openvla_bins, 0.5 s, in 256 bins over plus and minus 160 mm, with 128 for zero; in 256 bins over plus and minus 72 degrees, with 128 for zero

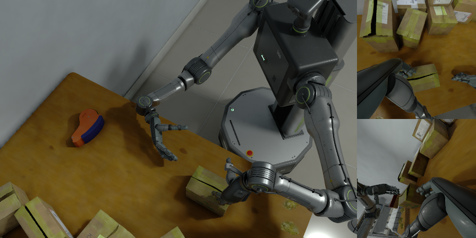R 2 99 1392, 92 28 -26, -34 92 -21, 114, tips 18 -13 147, 25 124 148, 5 125 149, -15 125 145, -33 123 122. L 162 218 1215, -16 -26 95, 33 -93 -19, 114, tips 18 13 147, 25 -124 148, 5 -125 149, -15 -125 145, -33 -123 122. Camera 2127, -3 -48 -87

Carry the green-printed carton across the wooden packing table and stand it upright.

128 128 128 128 128 128 255 128 128 128 128 128 128 128 128 128 128 128 128 128 128 128 138 149 112 154 121 79 255 128 128 128 128 128 128 128 128 128 128 128 128 128 128 128
